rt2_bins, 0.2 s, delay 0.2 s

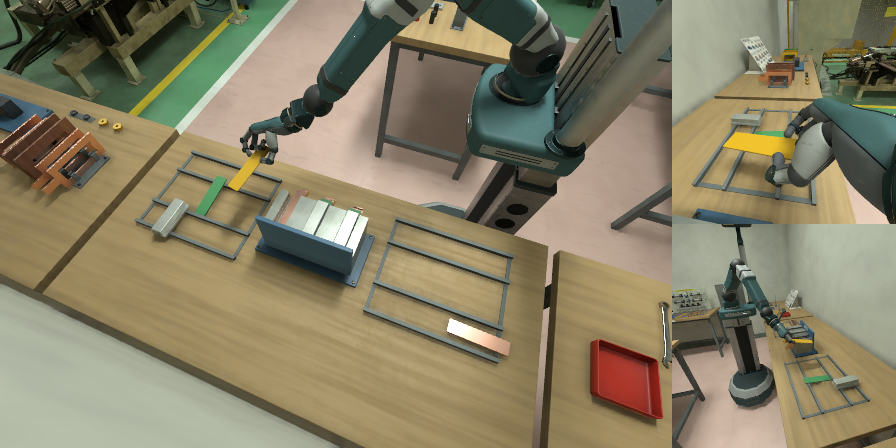R 671 377 167, 16 67 -73, 97 -24 0, 18, tips 17 23 107, 17 68 108, 6 44 63. Base. Camera 267 860 842, 17 -47 -87, -95 -33 -1

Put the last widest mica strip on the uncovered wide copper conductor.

0 120 130 127 128 126 132 246 128 128 128 128 128 128 128 128 128 128 128 128
